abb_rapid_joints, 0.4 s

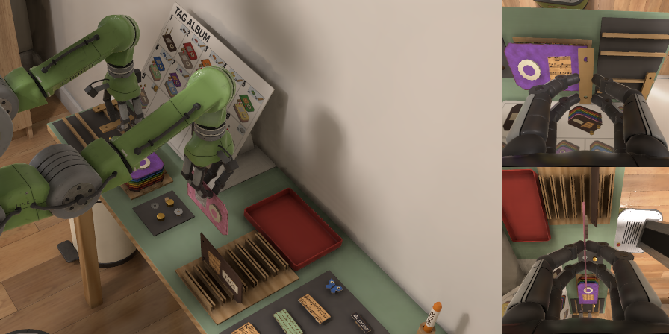R joints -8 -10 77 42 127 138 -49, 518 -140 198, 0 0 -100, -100 -7 0, 0, tips 19 -6 146, 18 6 146, -18 6 146, -18 -6 146. L joints 5 1 28 79 52 -137 -39, 500 232 97, 0 0 -100, -7 100 0, 15, tips 18 15 146, 18 -15 146, -18 -14 146, -18 16 146. Torso joints 788. Base. Camera -11 -1001 1239, 43 58 -70, 84 -53 8
T_ROB_R: MoveAbsJ [-7.6,-10.5,76.9,41.7,127.1,138.2,-49.2], vmax, fine, tool0;
T_ROB_R: g_MoveTo 0.0;
T_ROB_R: Set_thumb [18.5,-6.4,146.0];
T_ROB_R: Set_index [18.4,6.1,145.9];
T_ROB_R: Set_middle [-18.4,6.1,145.6];
T_ROB_R: Set_ring [-18.4,-6.5,145.8];
T_ROB_L: MoveAbsJ [4.6,1.4,27.5,78.6,51.5,-137.1,-38.8], vmax, fine, tool0;
T_ROB_L: g_MoveTo 14.5;
T_ROB_L: Set_thumb [18.4,15.4,145.9];
T_ROB_L: Set_index [18.4,-15.1,145.7];
T_ROB_L: Set_middle [-18.4,-14.5,146.2];
T_ROB_L: Set_ring [-18.4,16.1,145.8];
Set_torso [788.2];
Set_base [0.0,0.0,0.0];

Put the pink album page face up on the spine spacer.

T_ROB_R: MoveAbsJ [-7.5,-10.5,76.9,41.7,127.3,138.3,-49.3], vmax, fine, tool0;
T_ROB_R: Set_thumb [18.5,6.0,140.2];
T_ROB_R: Set_index [18.4,-10.8,137.2];
T_ROB_R: Set_middle [-18.4,-11.4,136.2];
T_ROB_R: Set_ring [-18.4,11.5,136.5];
T_ROB_L: MoveAbsJ [3.6,2.7,25.2,77.3,49.2,-132.9,-40.8], vmax, fine, tool0;
T_ROB_L: g_MoveTo 0.1;
T_ROB_L: Set_thumb [18.4,3.3,140.7];
T_ROB_L: Set_index [18.4,2.4,138.0];
T_ROB_L: Set_middle [-18.4,3.8,138.2];
T_ROB_L: Set_ring [-18.4,-2.3,138.1];
Set_base [0.2,-0.2,0.0];
